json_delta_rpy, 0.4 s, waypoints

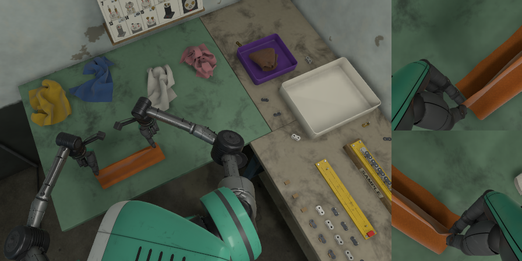R 464 -126 876, -67 -5 -74, 74 6 -67, 0, tips 15 40 126, 17 53 126, 6 45 63, -11 43 56, -22 42 51. L 458 117 877, -67 6 -74, -74 6 67, 0, tips 15 -39 123, 17 -54 125, 6 -45 63, -10 -43 56, -22 -42 51. Base. Camera -5 -93 2042, 35 -17 -92, -45 -89 0

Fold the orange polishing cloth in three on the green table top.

{"right": {"position": {"x": 15.1, "y": -1.2, "z": -24.6}, "rotation": {"roll": -0.2, "pitch": -0.4, "yaw": 0.0}, "thumb": {"thumb_x": 1.5, "thumb_y": 16.5, "thumb_z": -5.6}, "index": {"index_x": 2.5, "index_y": -16.9, "index_z": -6.1}, "middle": {"middle_x": 0.0, "middle_y": -0.3, "middle_z": 0.1}, "ring": {"ring_x": -0.2, "ring_y": 0.3, "ring_z": -0.2}, "little": {"little_x": 0.6, "little_y": -0.8, "little_z": 0.2}}, "left": {"position": {"x": 14.2, "y": -0.8, "z": -24.5}, "rotation": {"roll": 0.0, "pitch": -0.2, "yaw": 0.0}, "thumb": {"thumb_x": 0.3, "thumb_y": -8.8, "thumb_z": -3.0}, "index": {"index_x": 1.3, "index_y": 8.6, "index_z": -3.9}, "middle": {"middle_x": 0.0, "middle_y": 0.0, "middle_z": -0.1}, "ring": {"ring_x": -0.2, "ring_y": -0.3, "ring_z": -0.2}, "little": {"little_x": 0.4, "little_y": 0.0, "little_z": 0.0}}}
